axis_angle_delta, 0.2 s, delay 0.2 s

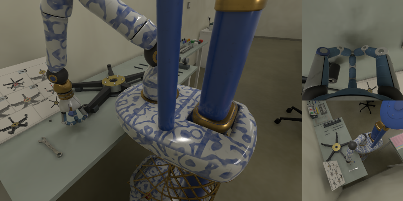R 391 227 809, 0 0 -100, 83 57 0, 8, tips 0 -12 132, 10 6 132, -11 6 132. Base. Camera -230 452 1296, 49 -66 -56, -82 -58 -3

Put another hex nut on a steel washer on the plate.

position: 1.9 -5.6 6.8; rotation: -0.01 0.01 1.00 27.1; gripper: 0.0; thumb: 0.0 0.2 -0.2; index: -0.4 -0.3 -0.3; middle: 0.4 -0.2 -0.3
base: 0.0 0.0 0.0
